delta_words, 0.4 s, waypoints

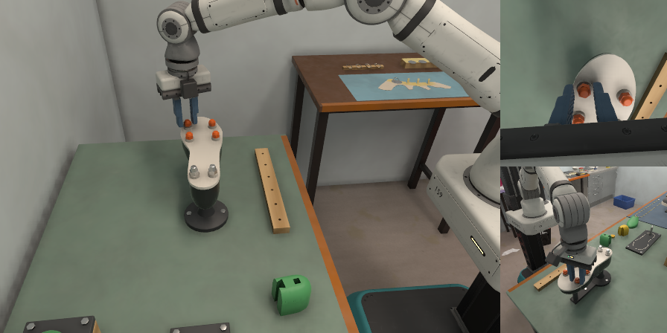R -138 466 779, -1 100 0, 90 1 44, 24. Camera 1404, 1 61 79, 100 -2 0

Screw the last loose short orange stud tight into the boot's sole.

R right 0 ccw 7 close 24
